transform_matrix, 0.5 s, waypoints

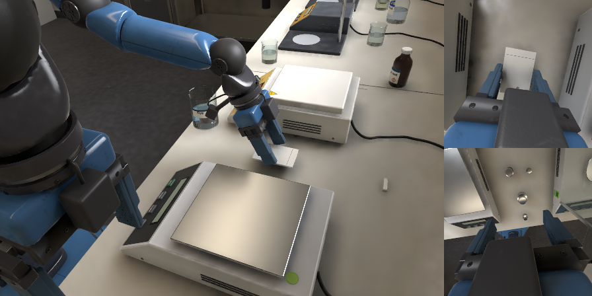R 683 -215 244, 0 0 -100, 0 -100 0, 94. L 737 217 42, 44 -1 -90, -1 -100 0, 59. Camera 884 -319 518, -35 68 -64, 92 39 -8
right matrix: 1.000 0.000 -0.001 0.683 0.000 -1.000 0.000 -0.215 -0.001 0.000 -1.000 0.244; gripper: 0.094
left matrix: 0.899 -0.011 0.438 0.737 -0.009 -1.000 -0.005 0.217 0.438 0.001 -0.899 0.042; gripper: 0.059

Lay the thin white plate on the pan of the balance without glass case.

right matrix: 1.000 0.000 0.000 0.683 0.000 -1.000 0.000 -0.216 0.000 0.000 -1.000 0.244
left matrix: 0.895 -0.087 0.438 0.739 -0.078 -0.996 -0.039 0.145 0.439 0.001 -0.898 0.120; gripper: 0.054
